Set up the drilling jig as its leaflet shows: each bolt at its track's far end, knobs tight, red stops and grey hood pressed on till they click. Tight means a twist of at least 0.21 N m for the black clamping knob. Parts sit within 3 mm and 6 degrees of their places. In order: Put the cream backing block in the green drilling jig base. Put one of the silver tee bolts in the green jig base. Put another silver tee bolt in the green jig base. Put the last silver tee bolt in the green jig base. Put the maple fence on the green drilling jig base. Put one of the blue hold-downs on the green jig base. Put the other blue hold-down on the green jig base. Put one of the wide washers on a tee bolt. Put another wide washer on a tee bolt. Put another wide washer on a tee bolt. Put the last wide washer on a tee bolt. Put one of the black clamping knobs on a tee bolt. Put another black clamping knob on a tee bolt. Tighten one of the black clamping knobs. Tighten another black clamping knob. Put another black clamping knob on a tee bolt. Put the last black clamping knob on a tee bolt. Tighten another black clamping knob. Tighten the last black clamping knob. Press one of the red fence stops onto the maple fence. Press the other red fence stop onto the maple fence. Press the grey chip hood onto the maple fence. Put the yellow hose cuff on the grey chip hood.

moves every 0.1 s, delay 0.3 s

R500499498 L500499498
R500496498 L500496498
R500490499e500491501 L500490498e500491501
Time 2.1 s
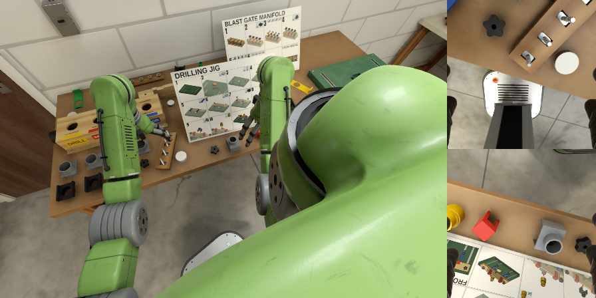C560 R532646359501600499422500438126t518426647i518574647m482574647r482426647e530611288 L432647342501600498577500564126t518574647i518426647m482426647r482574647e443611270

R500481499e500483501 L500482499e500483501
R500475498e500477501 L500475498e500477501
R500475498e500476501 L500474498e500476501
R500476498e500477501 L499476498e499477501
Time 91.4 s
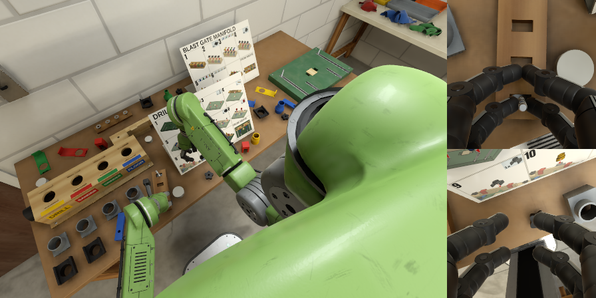C560 R470662346500600501596500528022t519481647i518519647m482519647r482481647e521614287 L437688307488591540595499531000t518506646i518494646m482492647r482511647e454631204

R498500499501500500500 L500488499
R486502495504500501500 L500480499
R470505491508500502500 L499473499
R456508488513500503500 L497466498500498500500
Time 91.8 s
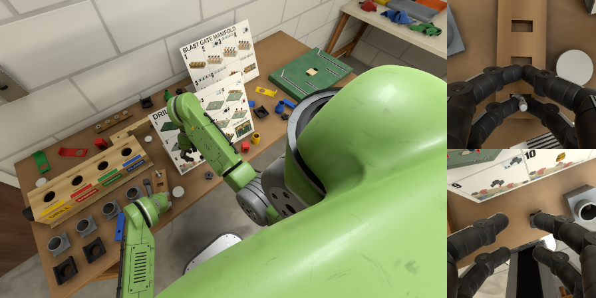C560 R470662346500600501596500528022t519481647i518519647m482519647r482481647e521614287 L438686307488591540595499531000t518506646i518494645m482492647r482510647e454631203

R446510487516500505500 L492463495500494500500
R440513488517499506500 L478472484500484500500
R439515491517499506500 L464486472500473500500
R445517495516499506500 L456494465499466500500
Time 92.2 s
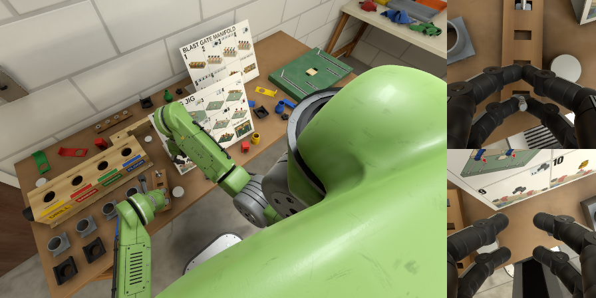C560 R456665342497599515596499528022t519481647i518519647m482519647r482481647e518619286 L436674307487591540595499533000t518506646i518494646m482492647r482510647e454628204

R455517499514499505500 L454496464499464500500
R471517500509499504500 L455497466500465501500
R485515500505500503500 L458499468499467501500
R496510499 L465498473499472501500
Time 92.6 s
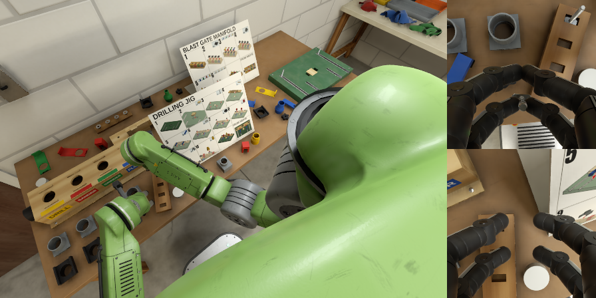C559 R435670340491593535596498528022t519481647i518519647m482519647r482481647e510623286 L423668297475591534579498561000t518506646i518494646m482492647r482510647e456627200

R500504500 L474497479499478501500
L482498485499484501500
L489500490500489501500
L495500495
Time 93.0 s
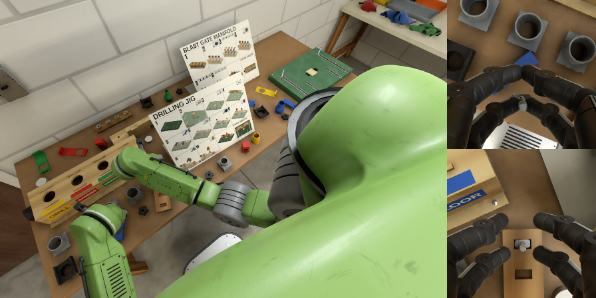C559 R426676340489590543596499528022t519481647i518519647m482519647r482481647e506625286 L405668284463591519544498590000t518506646i518494646m482492647r482510647e460626201

hold
hold
hold
L501499499
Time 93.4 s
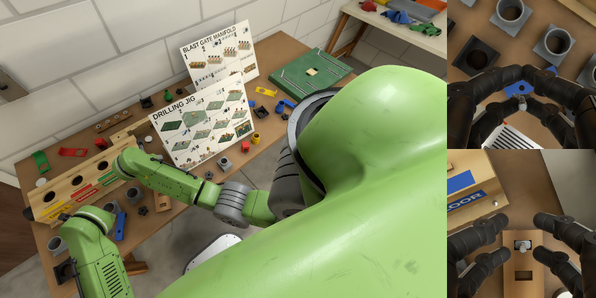C559 R426677340488590543596499528022t519481647i518519647m482519647r482481647e506626286 L399667279460591513528499596000t518506646i518494646m482492647r482510647e460626202

hold
R502499499
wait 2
L502499499
hold
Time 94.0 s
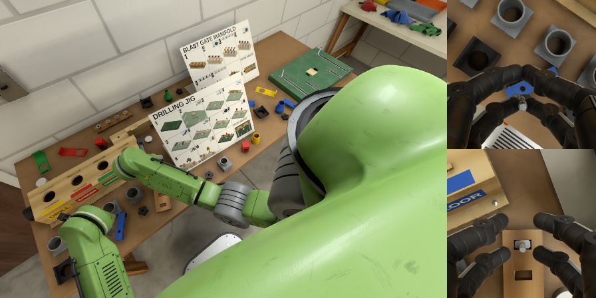C559 R426677340488590543596499528022t519481647i518519647m482519647r482481647e507626286 L399667279460591513528499596000t518506646i518494646m482492647r482510647e460626202

hold
R502509500
R502518500501499501500
R501521500
R500518500
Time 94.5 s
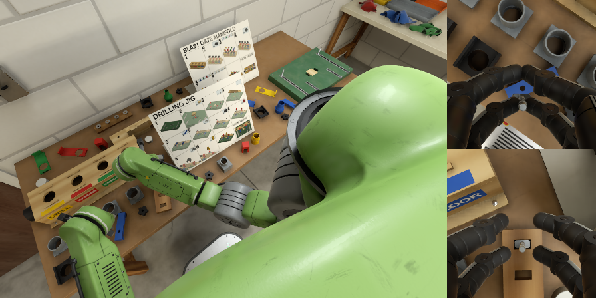C559 R426678340488590543596499528022t519481647i518519647m482519647r482481647e507626286 L399667279460591513528499596000t518506646i518494646m482492647r482510647e460626202

R501513500
R502509499
hold
R501501499
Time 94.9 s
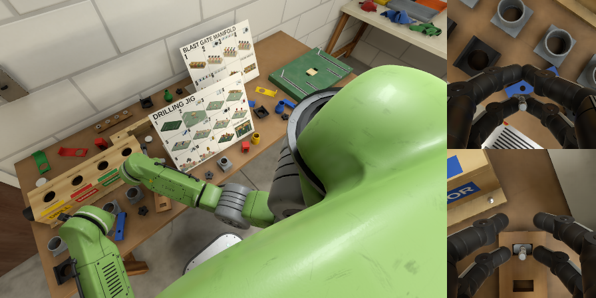C560 R426686340487589543596500529022t519481647i518519647m482519647r482481647e507628286 L399667279460591513528499596000t518506646i518494646m482492647r482510647e460626202

hold
hold
hold
Rt500504500i500496500m500497500r500504500
Rt500506500i500494500m500495500r500506500
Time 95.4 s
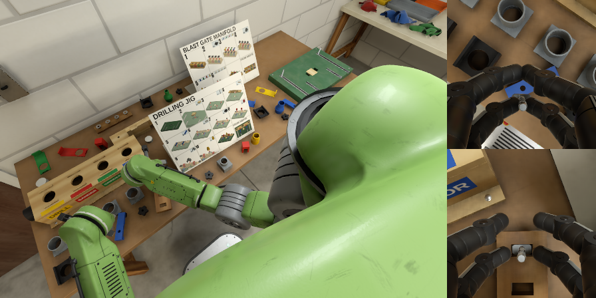C559 R426687340487589543596500529022t519481647i518519647m482519647r482481647e507629286 L399667279460591513528499596000t518506646i518494646m482492647r482510647e460626202

Rt500506500i500494500m500495500r500506500
Rt500506500i500494500m500495500r500506500
Rt500506500i500494500m500495500r500506500
Rt500506500i500494500m500495500r500506500
Rt500506500i500494500m500494500r500506500
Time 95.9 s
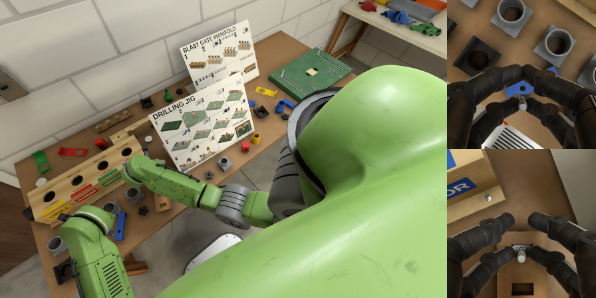C559 R426687340487589543596500529010t519487647i518513647m482514647r482487647e507629286 L399667279460591513528499596000t518506646i518494646m482492647r482510647e460626202

Rt500502498i500496498m500496498r500504498
Rt500505497i500493496m500491496r500509495
Rt500508495i500488493m500487493r500514492
Ri500488494m500486493r500514493
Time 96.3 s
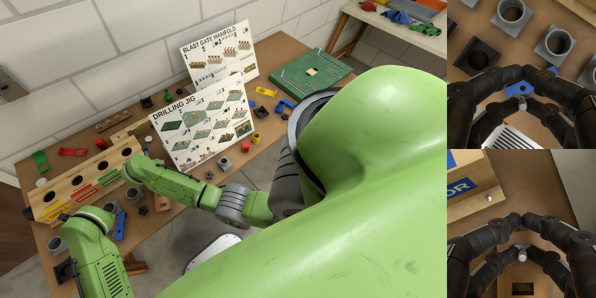C559 R426687340487589543596500529000t519494647i518508648m482511648r482491648e507628286 L399667279460591513528499596000t518506646i518494646m482492647r482510647e460626202

hold
Rm500487494
R501498499
R501493499
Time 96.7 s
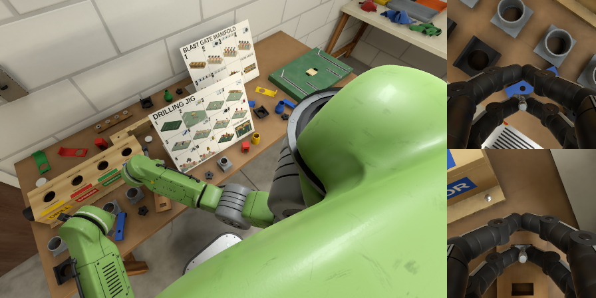C560 R426687340487589543596500529000t519495646i518506646m482510646r482492646e507629286 L399667279460591513528499596000t518506646i518494646m482492647r482510647e460626202

R501487499
R501478499
R502469499500501500500
R508463499500505500500
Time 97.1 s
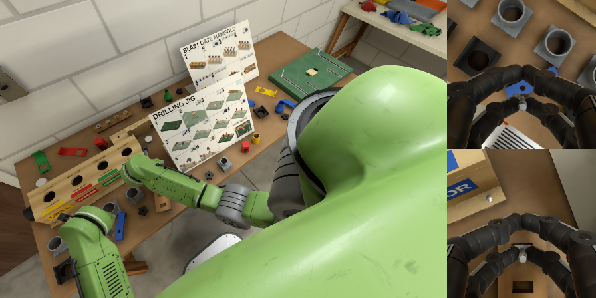C559 R426685340487589543596500529000t519495646i518506646m482510646r482492646e508628286 L399667279460591513528499596000t518506646i518494646m482492647r482510647e460626202

R518463499500511499500
R535474499500523499500
R552487500499534500500 L501499499500498500500
R561495501499540500500 L500497498500490500500
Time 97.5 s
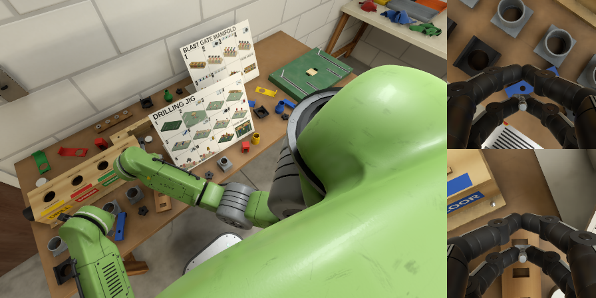C560 R429672340488589544597500525000t519495646i518506646m482510646r482492646e508626285 L399667279460591513528499596000t518506646i518494646m482492647r482510647e460626202

R562496501500541499500 L499495498500480500500
R560498501500541498500 L498493497500471500500
R558499500500539498500 L497492495499465500500
R550500500500533498500 L496491495499463500500
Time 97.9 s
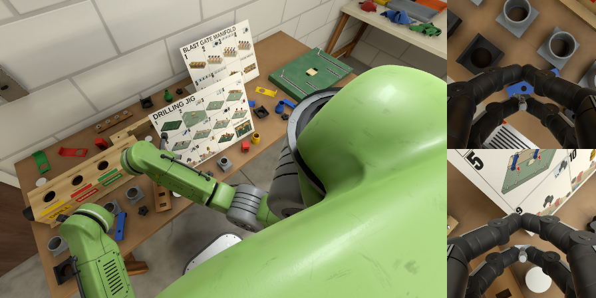C559 R454666341512590543596501470000t519495646i518506646m482510646r482492646e517624283 L398666278459591507514499599000t518506646i518494646m482492647r482510647e458626205

R540500500500527499500 L497491495500464500500
R528500500500519499500 L497492494500468500500
R519501499500512499500 L498493494500473500500
R509500499500506499500 L498495495500481500500
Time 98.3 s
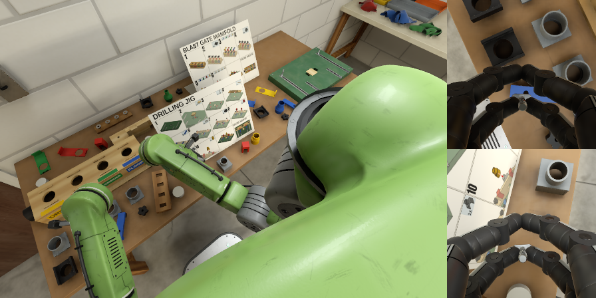C560 R476666340531590532571501430000t519495646i518506646m482510646r482492646e523622281 L396663275461591486463499593000t518506646i518494646m482492647r482510647e453625215

L499496497500488500500
R501499499 L500498498499494500500
hold
hold
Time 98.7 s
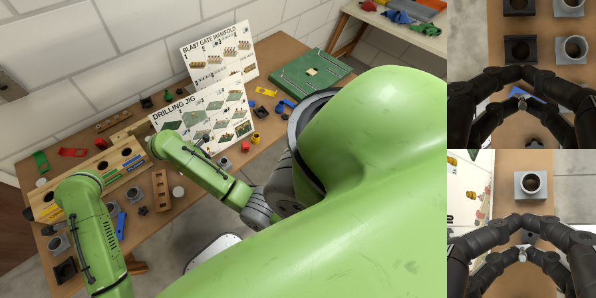C560 R481666340534589528563500422000t519495646i518506646m482510646r482492646e524622281 L395661273466591475439499579000t518506646i518494646m482492647r482510646e451622220

hold
B500499500
B500497500
B500493500
B501488500
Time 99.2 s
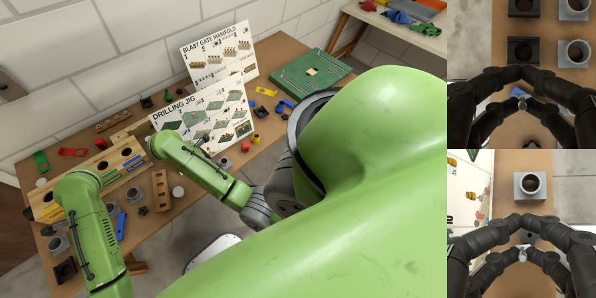C560 R481666340535589528563500422000t519495646i518506646m482510646r482492646e524622281 L395661272467591473436499577000t518506646i518494646m482492647r482510646e450621221

B501484500
B501480500
B501477500
R502500500 B502473500
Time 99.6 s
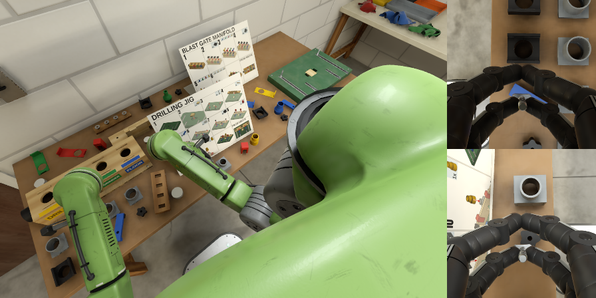C559 R481666341535589529563500422000t519495646i518506646m482510646r482492646e525622283 L395661273467591474436499577000t518506646i518494646m482492647r482510646e452621223

B502469500
B502466501
B502462501
B503459500
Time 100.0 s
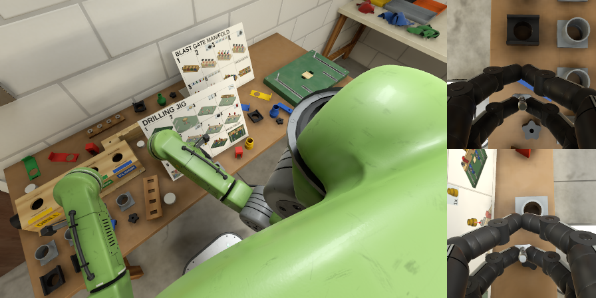C559 R481666340535589528563500422000t519495646i518506646m482510646r482492646e524622281 L395661273467591473436499577000t518506646i518494646m482492647r482510646e450621221

B503455500
B503453500
B503449500
B503447500
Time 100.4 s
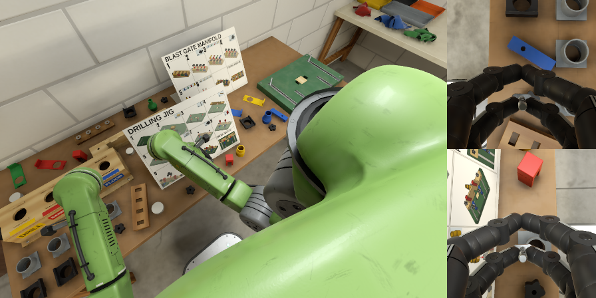C559 R481666340535589529563500422000t519495646i518506646m482510646r482492646e524622282 L395661273467591474436499577000t518506646i518494646m482492647r482510646e451621222

B503444501
B503442501
B503440500
B503438500
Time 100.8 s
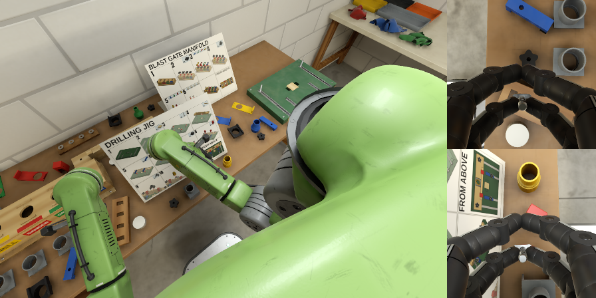C559 R481666340535589528563500422000t519495646i518506646m482510646r482492646e524622281 L395661273467591473436499577000t518506646i518494646m482492647r482510646e450621221

B504435500
B504434500
B504433500
B504432501
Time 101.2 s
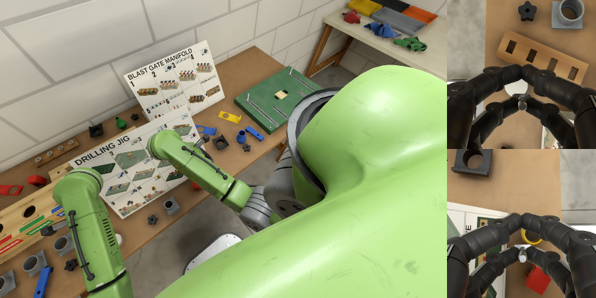C559 R481666340535589528563500422000t519495646i518506646m482510646r482492646e524622282 L395661273467591473436499577000t518506646i518494646m482492647r482510646e450621221

B504430501
B504430500
B504429500
B504429500
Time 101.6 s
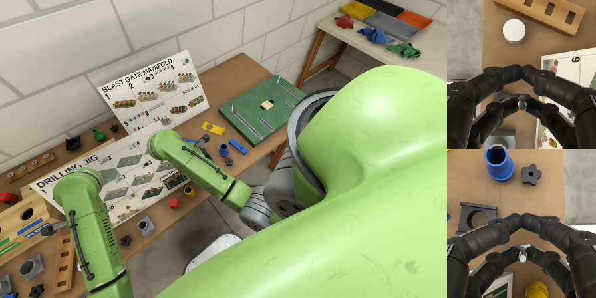C560 R481666340535589528563500422000t519495646i518506646m482510646r482492646e526622284 L395661272467591473436499577000t518506646i518494646m482492647r482510646e453621224

B504429501
B505429501
B505430500
B504430500
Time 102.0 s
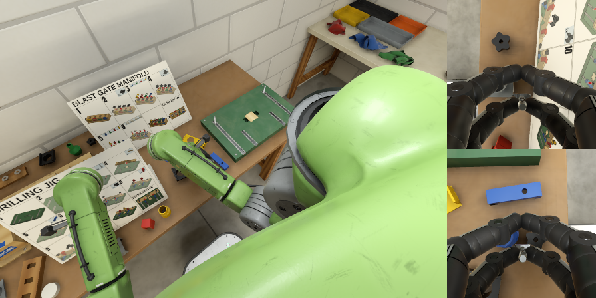C560 R481666340535589528563500422000t519495646i518506646m482510646r482492646e524622281 L395661273467591473436499577000t518506646i518494646m482492647r482510646e450621221

B504431500
B504432501
B504433500
B503435500
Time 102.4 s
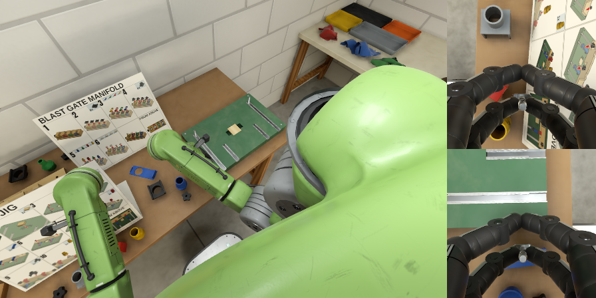C560 R481666340535589528563500422000t519495646i518506646m482510646r482492646e524622281 L395661272467591473436499577000t518506646i518494646m482492647r482510646e450621221

B503436500
B504438501
B504441501
B503443500
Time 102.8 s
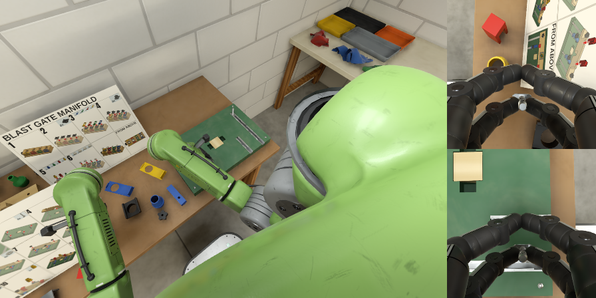C560 R481666340535589528563500422000t519495646i518506646m482510646r482492646e526622283 L395661272467591473436499577000t518506646i518494646m482492647r482510646e452621223

B503445500
B503448500
B503451501
B503454500
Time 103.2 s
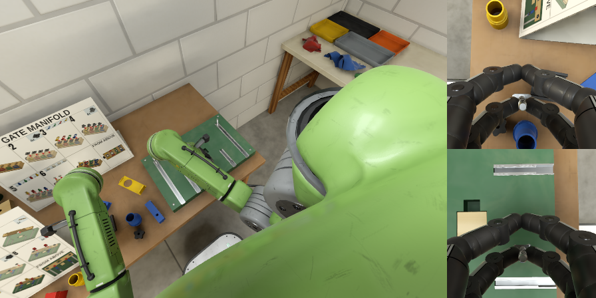C560 R481666340535589528563500422000t519495646i518506646m482510646r482492646e523622281 L395661272467591473436499577000t518506646i518494646m482492647r482510646e450621221

B503457500
B502460500
B502464501
B502468500
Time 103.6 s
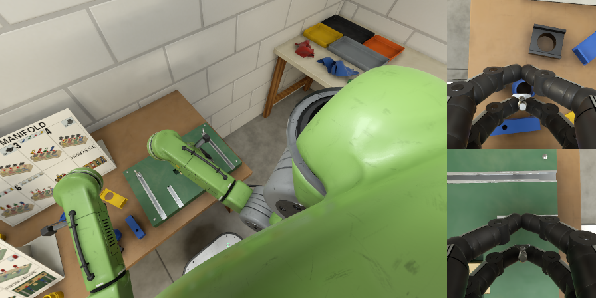C560 R481666340535589528563500422000t519495646i518506646m482510646r482492646e523622281 L395661272467591473436499577000t518506646i518494646m482492647r482510646e450621221

B502471500
B501474500
B501478500
B501482500
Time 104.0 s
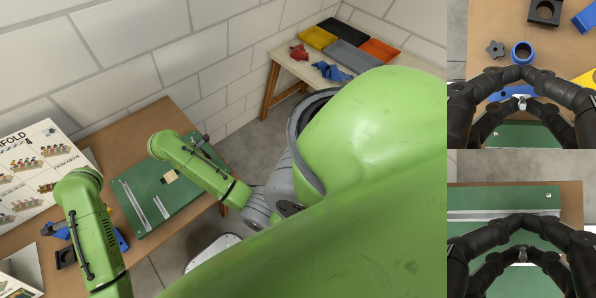C560 R481666340535589528563500422000t519495646i518506646m482510646r482492646e524622282 L395661272467591473436499577000t518506646i518494646m482492647r482510646e451621222

B501486500
B501490500
B500495500
hold
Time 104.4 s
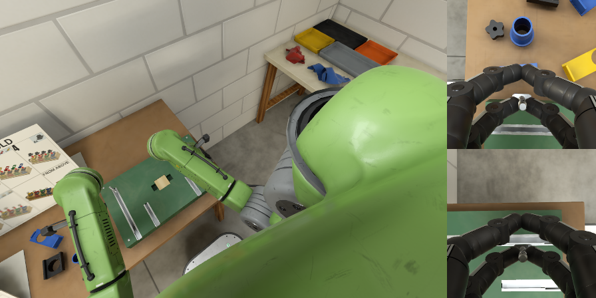C560 R481666340535589528563500422000t519495646i518506646m482510646r482492646e523622281 L395661272467591473436499577000t518506646i518494646m482492647r482510646e450621221

hold
hold
hold
hold
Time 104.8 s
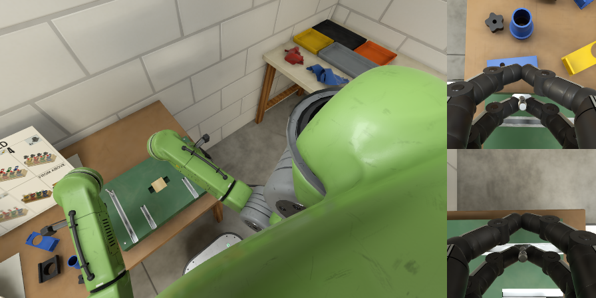C560 R481666340535589528563500422000t519495646i518506646m482510646r482492646e523622281 L395661272467591473436499577000t518506646i518494646m482492647r482510646e450621221

hold
hold
hold
hold
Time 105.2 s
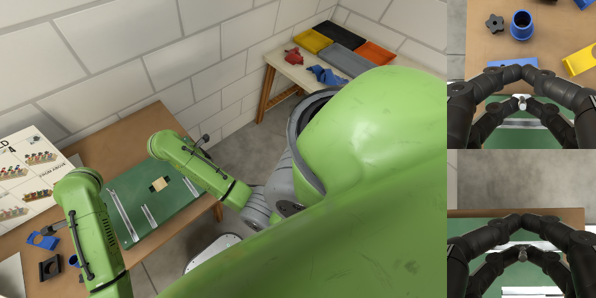C559 R481666340535589528563500422000t519495646i518506646m482510646r482492646e524622282 L395661273467591473436499577000t518506646i518494646m482492647r482510646e450621221

R516494503 L513506500
R532489509 L528512502
R543487511 L544518502
R544487511 L553522502e505503486
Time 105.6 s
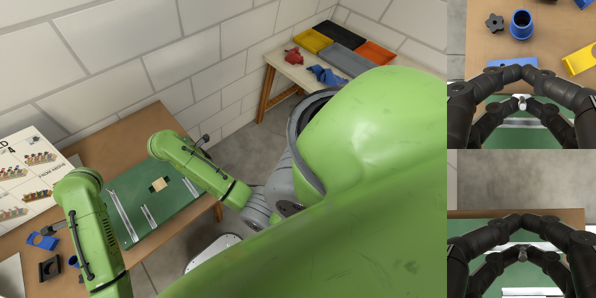C560 R482666340535589528563500422000t519495646i518506646m482510646r482492646e525621280 L395661273467591473436499577000t518506646i518494646m482492647r482510646e451622221

R535489509 L556525502e503503489
R522492506 L554525502e501502493
R510496503 L547524503e500503497
L537521503e500505501
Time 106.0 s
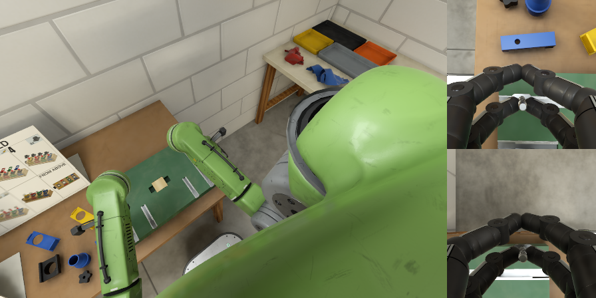C560 R498661345534590528563500422000t519495646i518506646m482510646r482492646e532620275 L414670274466590473436499577000t518506646i518494646m482492647r482510646e452624215

L523519502e500507502
L511516501
L504510501
hold
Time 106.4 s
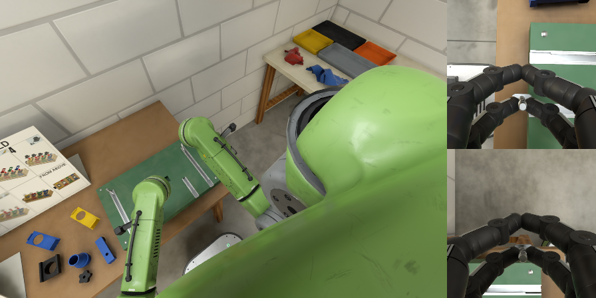C559 R502660347535589528563500422000t519495646i518506646m482510646r482492646e533620274 L431678275466590473436499577000t518506646i518494646m482492647r482510646e452625215

L501500499501500499500
hold
hold
hold
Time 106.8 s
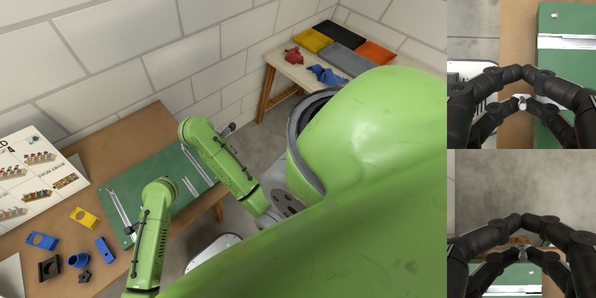C560 R502659347535589528563500422000t519495646i518506646m482510646r482492646e533620274 L434682276467591473436499577000t518506646i518494646m482492647r482510646e452626216

hold
L500500500
R500500499
L500500499
hold
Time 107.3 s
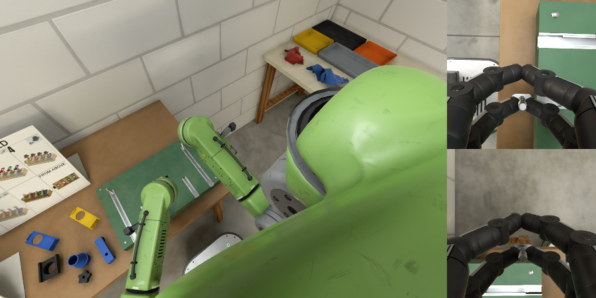C560 R502659347535589528563500422000t519495646i518506646m482510646r482492646e533620274 L434682276467591474436499577000t518506646i518494646m482492647r482510646e452626215

R500499499
hold
L500500501
L499499503
L497499505
L495498508
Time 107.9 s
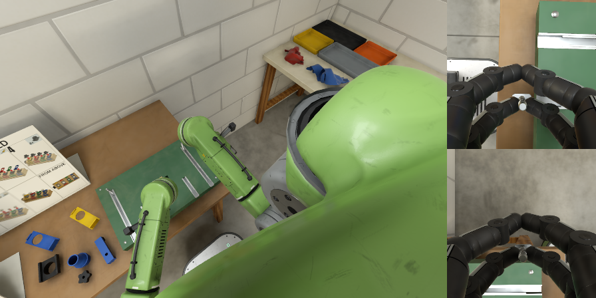C559 R502659347535589528563500422000t519495646i518506646m482510646r482492646e533620274 L434682276467591474436499577000t518506646i518494646m482492647r482510646e452626216

L494499509
L493499509
L493500508
L494502508
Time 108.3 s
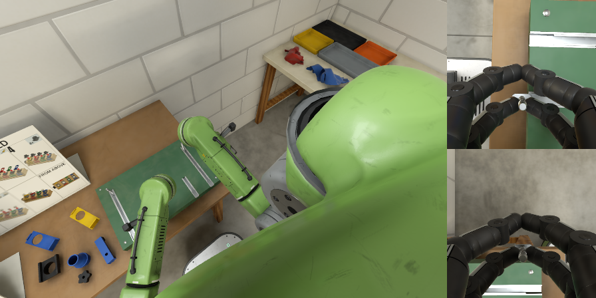C560 R502659347535589528563500422000t519495646i518506646m482510646r482492646e533620274 L432682279468591474436499577000t518506646i518494646m482492647r482510646e453626219

L495502507
L496502506
L496501505
L496500505
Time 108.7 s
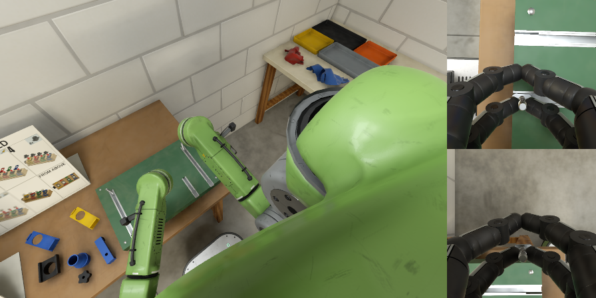C560 R502659347535589528563500422000t519495646i518506646m482510646r482492646e533620274 L429683283468591474436500577000t518506646i518494646m482492647r482510646e452627222

L496500504t500494497i500509496m500513494r500487495
Lt500499499i500503498m500506497r500493497
Lt500505500i500496500m500498499r500500499
Lt500506501i500494501m500496500r500502500
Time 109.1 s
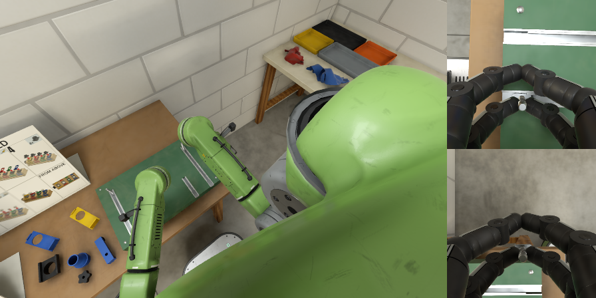C560 R502659347535589528563500422000t519495646i518506646m482510646r482492646e533620274 L427683285468591474436499577000t518506646i518494646m482492647r482510646e452627224

Lt500505501m500496500r500503500
Lm500497500
L499501500m500499500r500501500
L497505502i500499500
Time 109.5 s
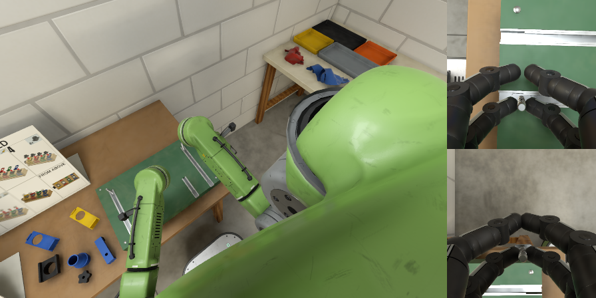C560 R502659347535589528563500422000t519495646i518506646m482510646r482492646e533620274 L427683286468591474436499577006t518511646i518489646m482489647r482512646e452627225

L494507506
L491505510
L489503514
L486501518
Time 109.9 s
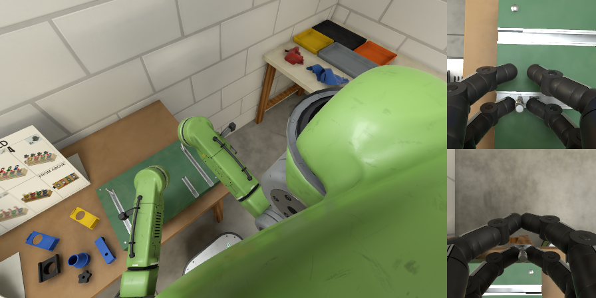C560 R502659347535589528563500422000t519495646i518506646m482510646r482492646e533620274 L426685286468591474436499577008t518512647i518488646m482487647r482513646e452628226

L486499518
L488499515
L491499510
L493499508
